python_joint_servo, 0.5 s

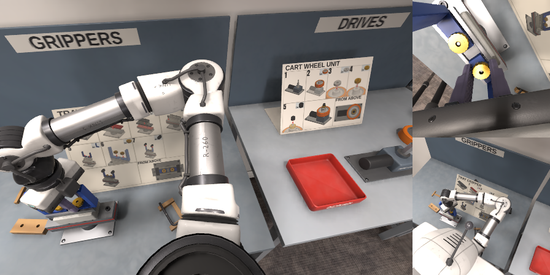R joints 9 105 -90 123 -77 83 40, 482 322 143, 0 0 -100, 95 -30 0, 25. Torso joints 683. Base. Camera 249 -5 624, 67 -5 -74, -7 -100 0
arm.servo_j([0.159, 1.829, -1.563, 2.144, -1.350, 1.440, 0.702])
arm.gripper.move(0.025)
torso.move(0.683)
base.move(0.000, 0.000, 0.000)

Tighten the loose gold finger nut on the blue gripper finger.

arm.servo_j([0.161, 1.870, -1.585, 2.145, -1.326, 1.397, 1.135])
arm.gripper.move(0.040)
